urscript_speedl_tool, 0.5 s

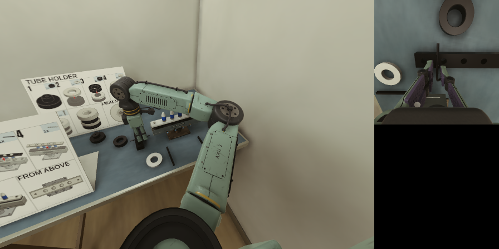R -220 453 407, 0 100 0, -40 1 92, 15. Base. Head -16 43. Camera 493, 0 68 73, 100 0 0

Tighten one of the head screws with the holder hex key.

speedl(in_tool([-0.031, -0.016, -0.023, -0.65, 0.00, 0.02]), a=5)
rq_move(223)
set_base([0.000, 0.000, 0.000])
set_head([0.00, 0.00])
